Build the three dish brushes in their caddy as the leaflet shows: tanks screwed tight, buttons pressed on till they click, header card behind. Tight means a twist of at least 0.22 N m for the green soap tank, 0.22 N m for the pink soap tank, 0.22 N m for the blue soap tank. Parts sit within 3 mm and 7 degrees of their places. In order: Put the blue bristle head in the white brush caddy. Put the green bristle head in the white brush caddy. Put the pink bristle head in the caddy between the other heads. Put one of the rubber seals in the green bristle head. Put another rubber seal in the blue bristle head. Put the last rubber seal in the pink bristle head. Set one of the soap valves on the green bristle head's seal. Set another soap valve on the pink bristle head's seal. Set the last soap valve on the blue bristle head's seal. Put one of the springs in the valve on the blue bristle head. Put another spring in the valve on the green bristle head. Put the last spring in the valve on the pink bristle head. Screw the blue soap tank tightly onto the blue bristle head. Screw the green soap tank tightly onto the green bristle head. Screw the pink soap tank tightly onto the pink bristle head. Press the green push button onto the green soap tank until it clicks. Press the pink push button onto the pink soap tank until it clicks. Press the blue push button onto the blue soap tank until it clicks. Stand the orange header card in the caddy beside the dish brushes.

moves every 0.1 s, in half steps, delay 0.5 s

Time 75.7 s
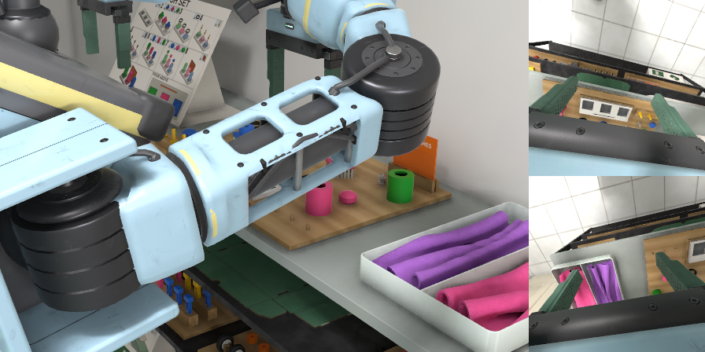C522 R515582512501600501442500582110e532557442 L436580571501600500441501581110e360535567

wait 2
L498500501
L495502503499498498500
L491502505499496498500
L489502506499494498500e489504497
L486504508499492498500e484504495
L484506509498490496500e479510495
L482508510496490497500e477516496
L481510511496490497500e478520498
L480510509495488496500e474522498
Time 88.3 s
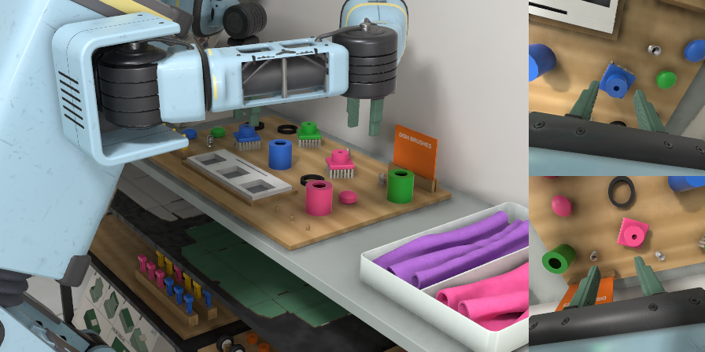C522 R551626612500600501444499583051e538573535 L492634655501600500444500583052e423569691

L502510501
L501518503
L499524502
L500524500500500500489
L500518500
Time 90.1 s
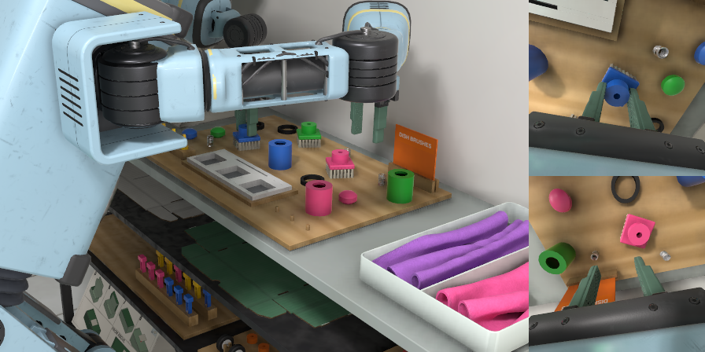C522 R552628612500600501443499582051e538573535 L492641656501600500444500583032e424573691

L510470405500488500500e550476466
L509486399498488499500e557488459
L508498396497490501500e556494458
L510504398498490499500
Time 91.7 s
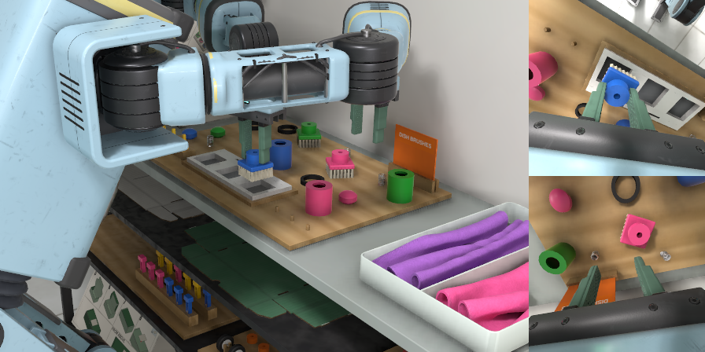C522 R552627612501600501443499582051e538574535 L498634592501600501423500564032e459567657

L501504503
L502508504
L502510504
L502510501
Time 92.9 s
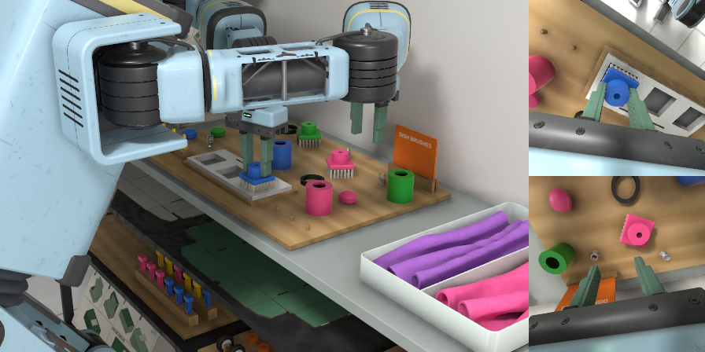C522 R552628612500600501443499582051e538574535 L498638591501600500422501563032e459570657

L500502500500500500515
hold
L500500500
hold
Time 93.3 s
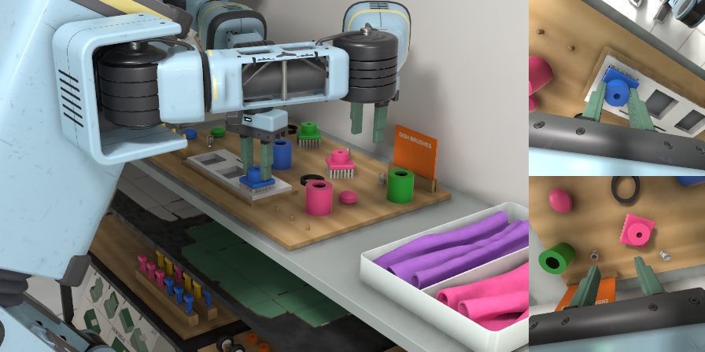C522 R552628612501600501443499582051e538574535 L498640591501600501422501563032e459571657

R497500501 L501492503
R494500501 L500472510
R493500503 L501458530500504500504
R492502504 L503464566500508500500
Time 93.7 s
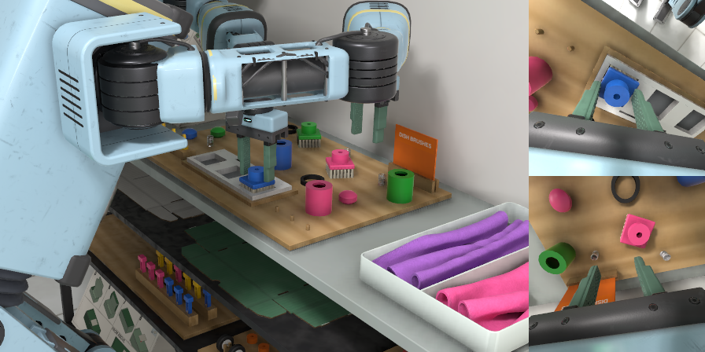C522 R552628612500600501443499582051e538574535 L498640591501600501422500563047e459571657

R491502503 L506478597500510500500e453482565
R491502503 L510486609499510502500
R492502504 L516490611500512500500
R493502503 L523496608500512500500
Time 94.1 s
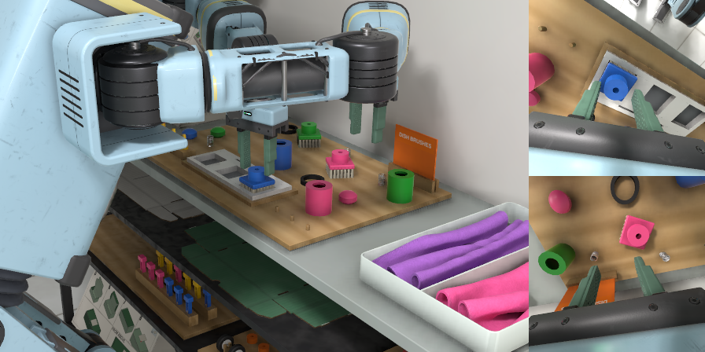C522 R551628612501600501443499582051e538574536 L498635594501600501423501564051e458568659

R492502502 L531498604500512500500
R491502503 L540500600502510501500
R489504505 L548502596502510501500e493502507
R487506505 L557504593500512500500
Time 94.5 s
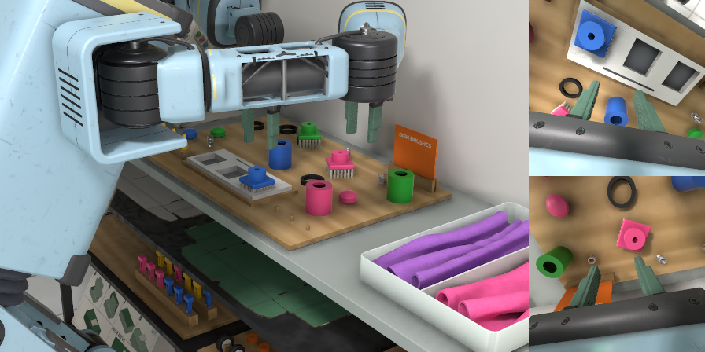C522 R549628613501600501443500582051e538574536 L500631617501600500429501570051e447566673

R487506505 L564504587501512498500
R487508505 L565510581503512499500
R488508504 L558512567503510499500
R486508503 L541518543502508501500
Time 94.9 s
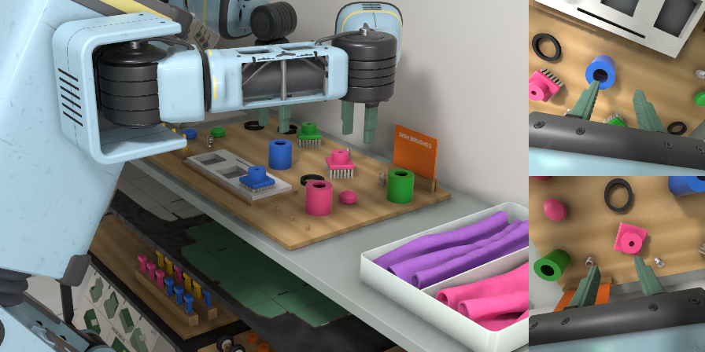C522 R547629614501600501443500582051e538574537 L509631639501600499435501576051e442568678

R485506504 L525516524
R485506504 L510510510501502498500
R487508505
R487516505
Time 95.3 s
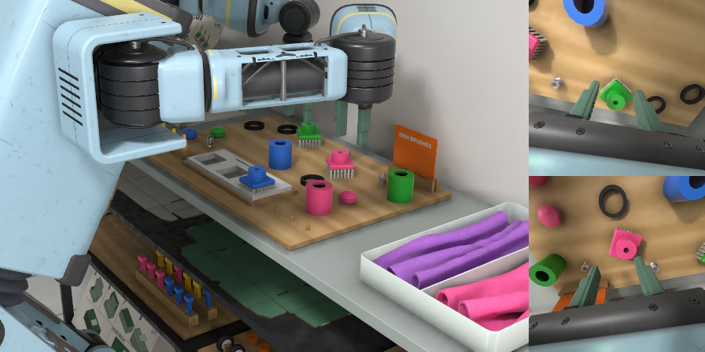C522 R544630615501600501443500582051e538575537 L523632656501600499441501581051e447572674

R487518505
R493510503
hold
hold
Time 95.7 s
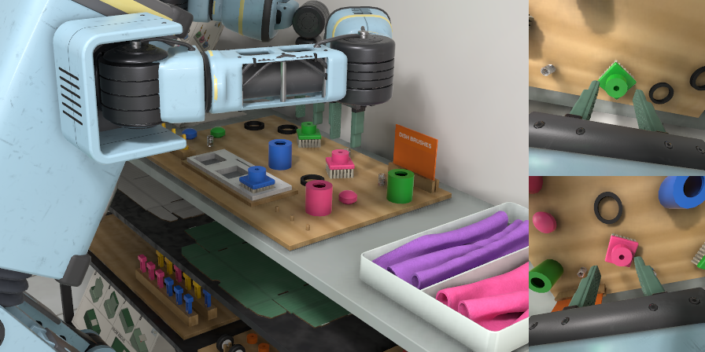C522 R541632616501600501443499582051e537576538 L526634660501600500443501582051e449574671

L500508500
L500518500
R500502500 L501524498
L501524498500500500489
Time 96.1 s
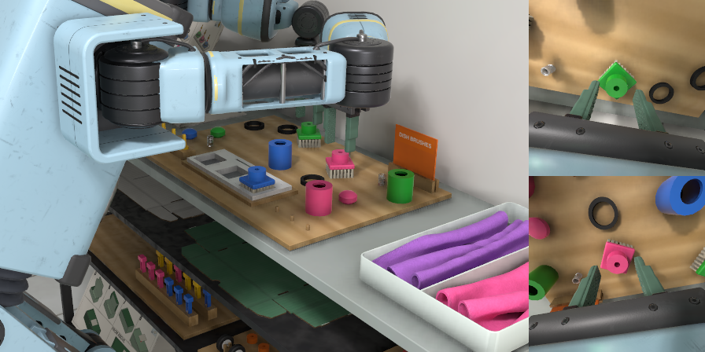C522 R539634616501600501443500582051e537577539 L526634660501600500443501582051e449574671

L500518500
L500510500e500498500
L500504500
hold
R500498500
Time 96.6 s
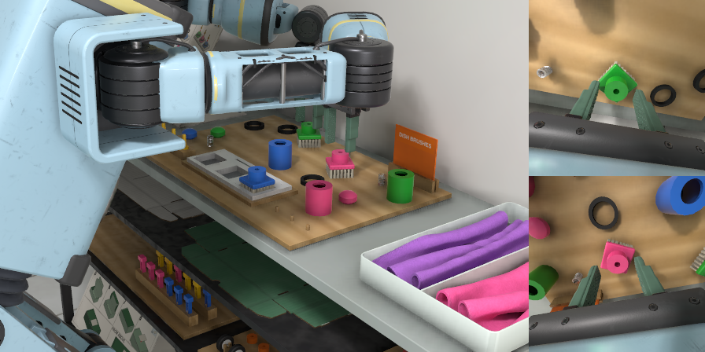C522 R539634616501600501443499582051e537577539 L526638659501600500443501582051e449576671

L500500500500500500485
hold
hold
hold
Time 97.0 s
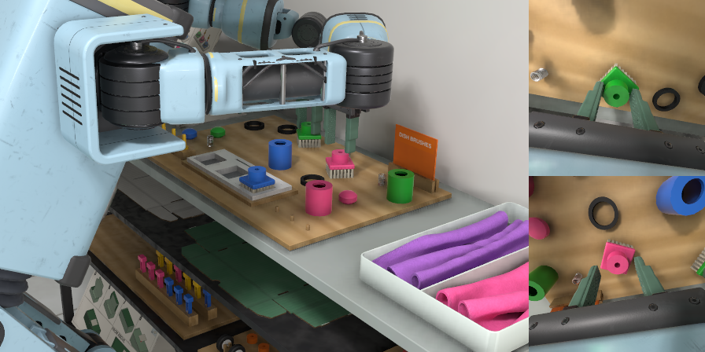C522 R539635616500600501443499582051e537577539 L526640660501600500443501582040e450576671

R498492499 L493494495500498500500
R495478494500502500500 L480484486500494500500
R494470491 L458476473498488499500
R494470491 L433476456498482499500
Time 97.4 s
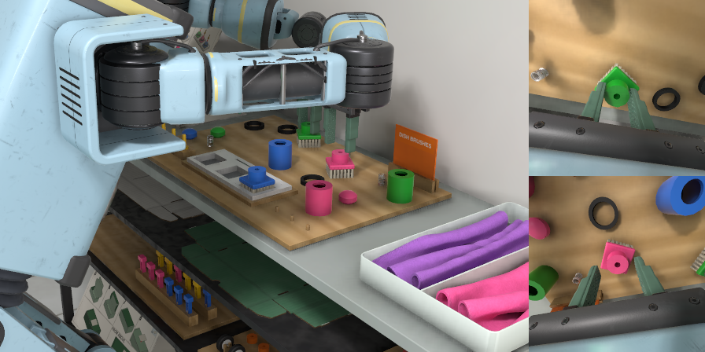C522 R539634616501600501443499582051e537577539 L526640660501600500443501582033e450576671

R495480494 L420480447500478500500e452472542
R498492496 L415484444499476502500e457472534
L413486440499474502500
L413490443499476502500
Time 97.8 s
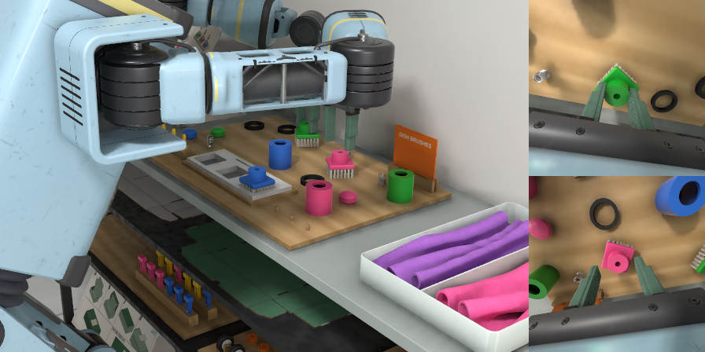C522 R539631616501600501444499583051e538575538 L523638657501600500441501580033e446574675

R500500500 L412490444499476502500
L410492443499476502500e475488515
L415496444499476502500e480484511
L420498447499476502500e484488509
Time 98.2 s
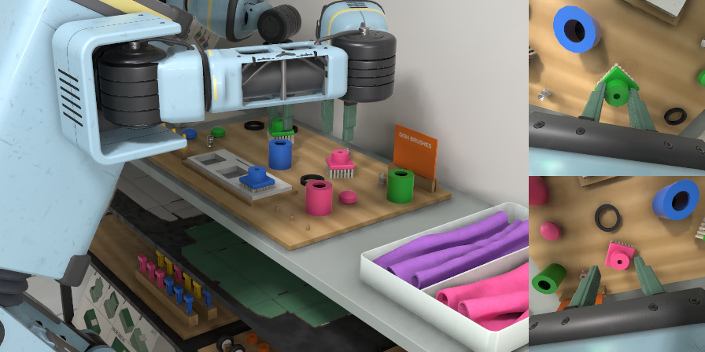C522 R538628614501600501444499583051e538574537 L505634646502600500428501569033e436569683

L435504457499478502500
L459514474499484502500
L480516486499490502500
L493508495
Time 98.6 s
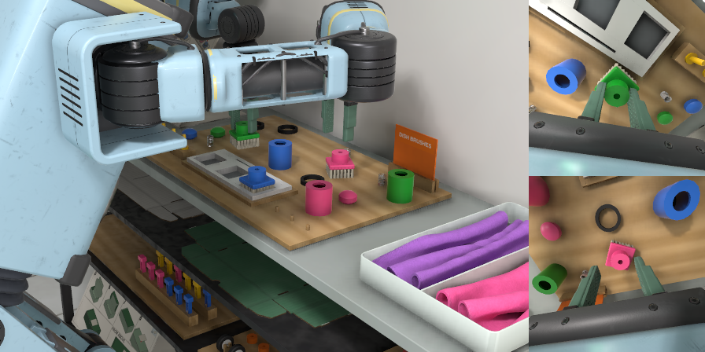C522 R538628614500600501444499583051e538574537 L486632634502600501417501555033e430566687

hold
L500500500
hold
L500502500
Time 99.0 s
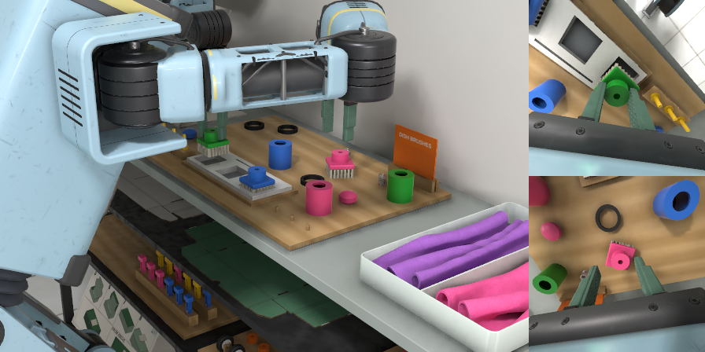C522 R538628614501600501444499583051e538574537 L474634626501600501410501543033e429567688

L500506500
L500510500
L500510500
L500510500
L500510500
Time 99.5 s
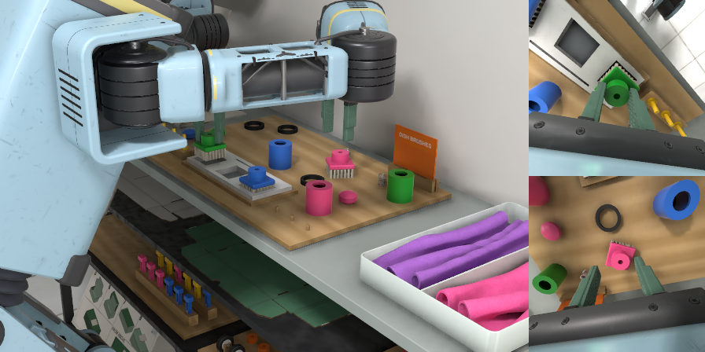C522 R538628614501600501444499583051e538574537 L474635626501600500409500542033e429567688

L500510500
L500510500
L500510500
L500506500
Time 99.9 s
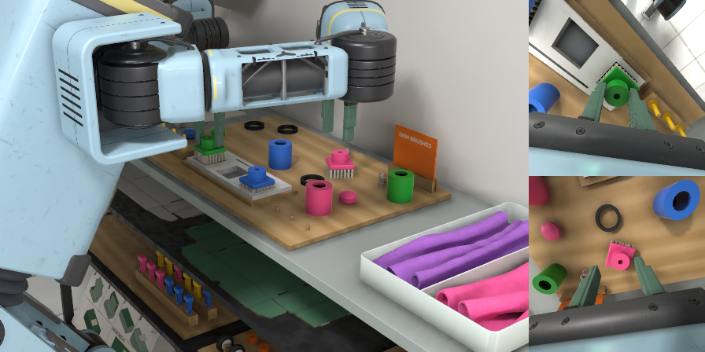C522 R538628614501600501444499583051e538574537 L474637626501600500409501542033e429568688

L500504500
hold
hold
L500500500500498500515
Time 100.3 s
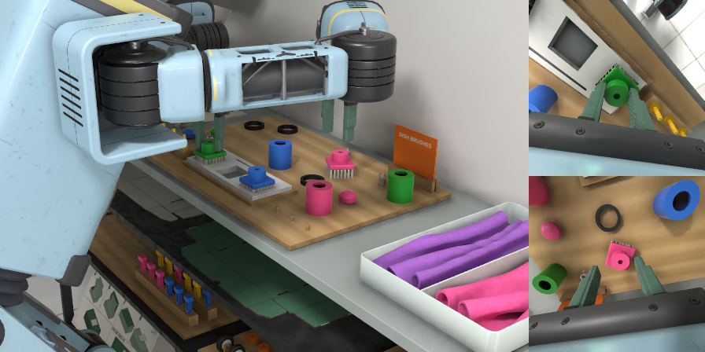C522 R538628614501600501444499583051e538574537 L474639626501600500409500542033e429570687

hold
L500500500500500500500
hold
R502508504 L501492503
R506520509 L503474507500502500500
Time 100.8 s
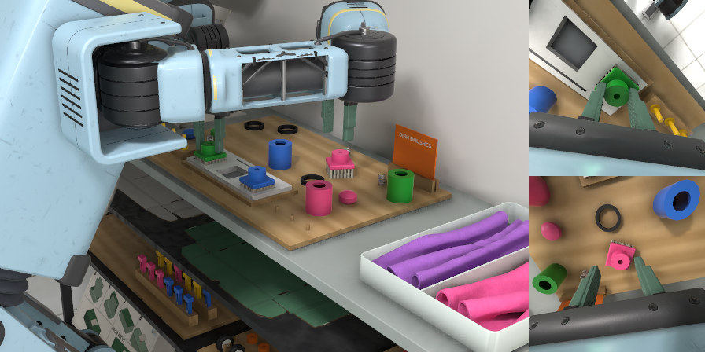C522 R538628614501600501444499583051e538574537 L474640626501600501409500541038e430570687

R508530510 L511472530500506500513
R504530508500498500500 L523484562500514500500e466486518
R503522507 L530496586500520500500
L531502592500522500500
R500504500 L530506591500522500500
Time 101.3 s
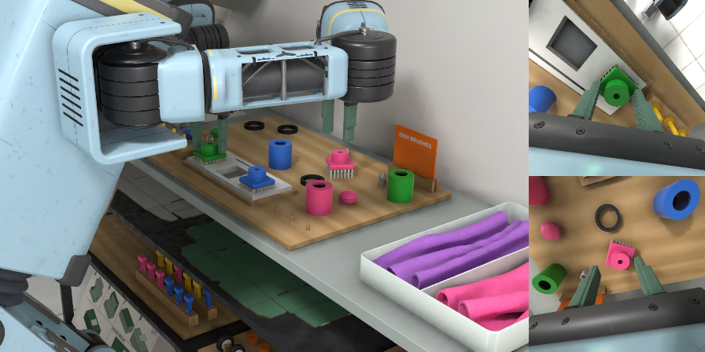C522 R538629615501600501444500583051e538575538 L474638626500600501409500542048e429569688

L531506592500522500500
L531510592502522501500
L531512592502522501500
L531512592501522498500e496502502
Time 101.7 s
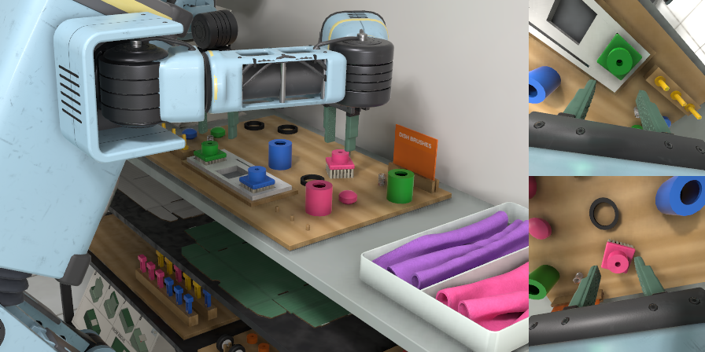C522 R539634617500600501443500582051e537577539 L479635641501600500414500552061e421568692

L531512592501522498500
L531514589503522499500
L528516583502522501500
R500500500 L522518564502518501500
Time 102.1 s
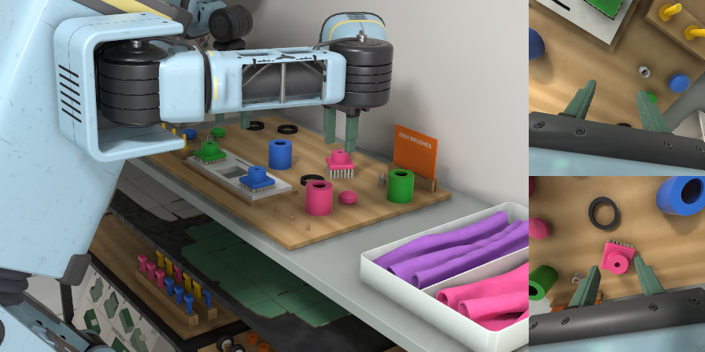C522 R539634616501600501443500582051e537577539 L486637660500600500424500565061e417570694

L514520539501514498500
L508516520501508498500
L503508507
hold
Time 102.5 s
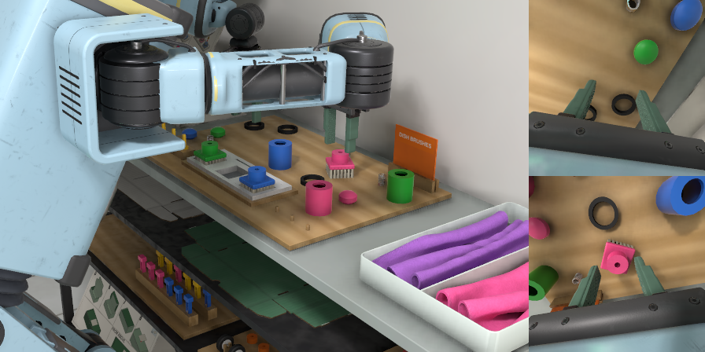C522 R539634616501600501443500582051e537577539 L493640680500600500436500577061e418572693

hold
hold
R502510501
R502520501
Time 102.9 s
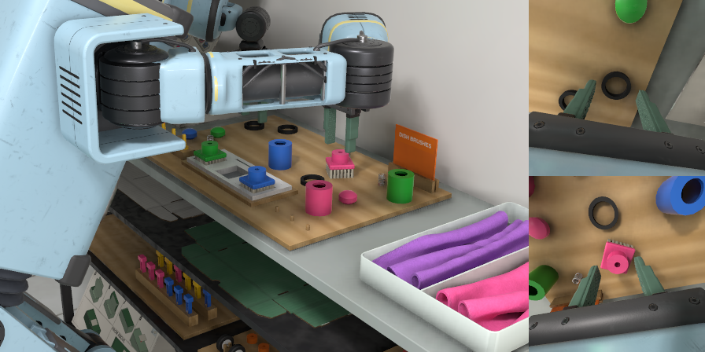C522 R539634616501600501443500582051e537577539 L496643688500600500443500582061e420575693

R502526501
R502526501500500500489
R500520500
R500512500
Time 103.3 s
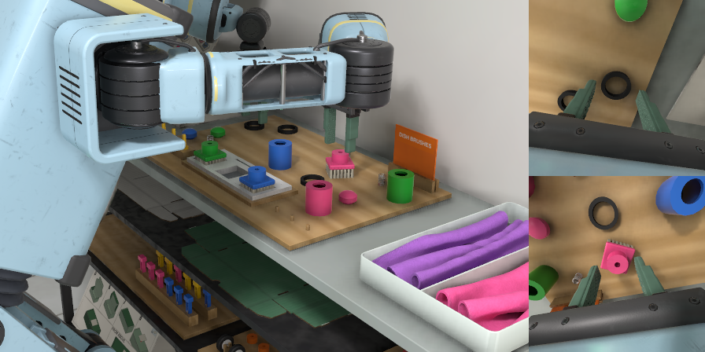C522 R539635617501600501443500582051e537577539 L496643688500600500443500582061e420575693

hold
hold
R500500500500500500485
hold
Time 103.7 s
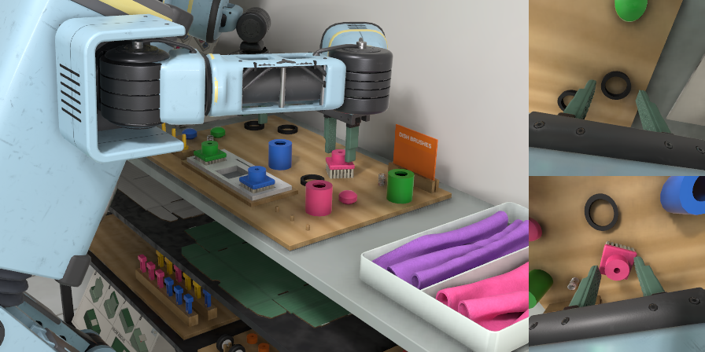C522 R540640617501600501443500582040e537580539 L496643688500600500443500582061e420575693

hold
hold
R500496500500500500492
R496478499500496500500
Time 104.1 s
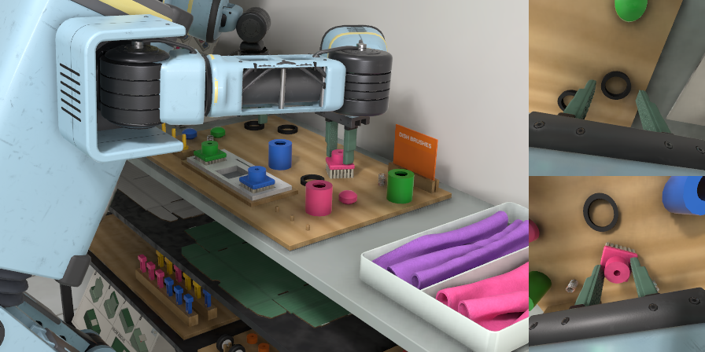C522 R540641617501600501443500582033e537581540 L496643688500600500443500582061e420575693

R487456498500492500500
R460444494500486500500
R431442491500480500500
R411452488497478501500e500470500
R403468486499478502500e497474508
R398482486499478502500
